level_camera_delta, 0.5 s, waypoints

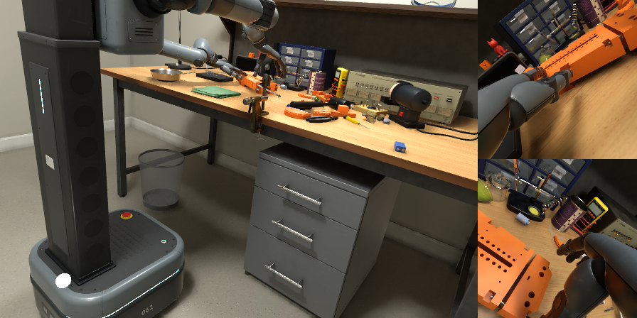R 152 206 1513, 2 100 1, 94 -3 34, 96, tips 17 -16 121, 29 109 122, 6 110 123, -18 110 119. L -21 290 1640, 23 97 12, -79 26 -56, 48, tips 72 -87 86, 34 -146 93, 6 -157 97, -22 -148 93. Camera 1044, 4 38 92, 99 -10 0

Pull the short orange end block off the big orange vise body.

R494524527500500500500t500494496i500505496m500506496r500506496 L496512501495498504485t500500500i500500500m500510512r500504506
